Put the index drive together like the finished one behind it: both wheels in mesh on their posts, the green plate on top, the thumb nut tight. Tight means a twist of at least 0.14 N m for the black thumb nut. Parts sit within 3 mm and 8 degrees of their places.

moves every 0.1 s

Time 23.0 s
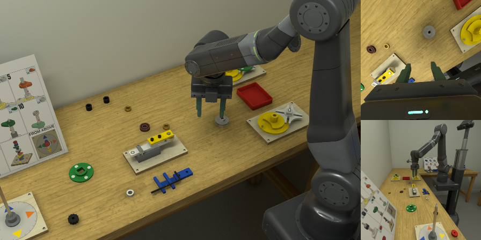C544 R517740502501600500600499493052e564621450

R439501479500494501500
R439501478500495501500
R439500479499495501500
R439500479499495501500
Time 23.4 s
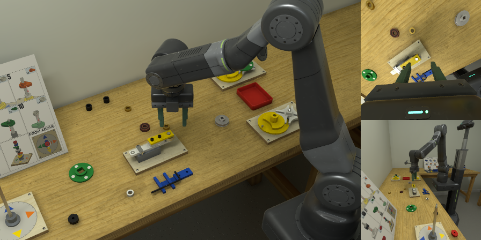C544 R490740493501600500600499502052e550626449

R439501479500495501500
R439501479500494501500
R440501479500494500500
R440501479500495500500
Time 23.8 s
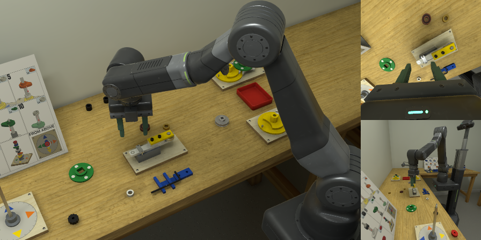C544 R463740484501600500599499510052e534635447

R440501479500495501500
R442503479499495501500
R447512481499495501500
R454523484500495501500
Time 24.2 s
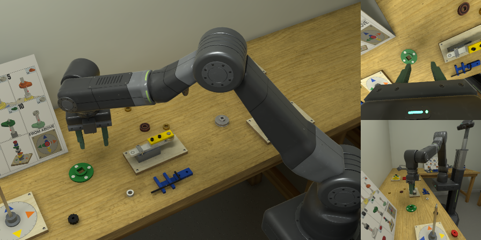C544 R437743475501600500598499517052e517649444

R469530489500496501500
R484531494500497501500
R494525498500498501500
R499517499
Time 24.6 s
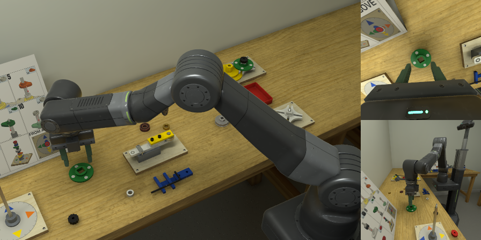C544 R427755472501600500597499522052e507660443

R501508500500499501500
hold
hold
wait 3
R502499500
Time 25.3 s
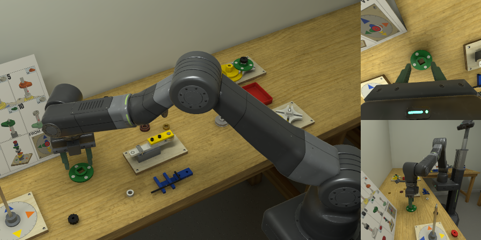C544 R427758472500600500597500523052e507660444

hold
hold
hold
R502506500
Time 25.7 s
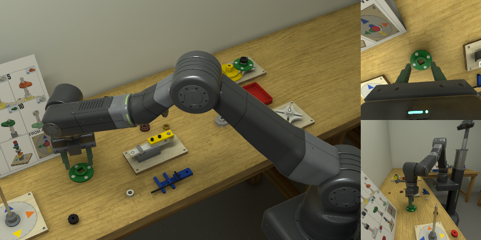C544 R427758472500600500597500523052e507660444

R502513500
R501516500
R501514500
R502509500
